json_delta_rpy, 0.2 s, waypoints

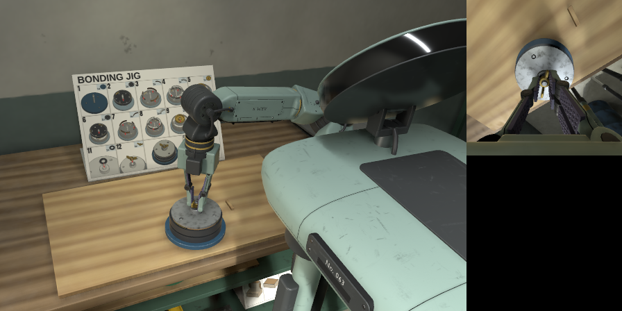R 484 182 106, 0 1 -100, -57 -82 0, 16. Base. Camera -271 462 726, 77 -37 -52, -39 -92 8

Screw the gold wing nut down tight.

{"arm": {"position": {"x": 0.6, "y": -1.8, "z": 0.6}, "rotation": {"roll": -0.5, "pitch": 0.0, "yaw": -14.0}, "grip": 0.07}, "base": {"forward": 0.2, "left": -0.3, "turn_left": 0.0}}
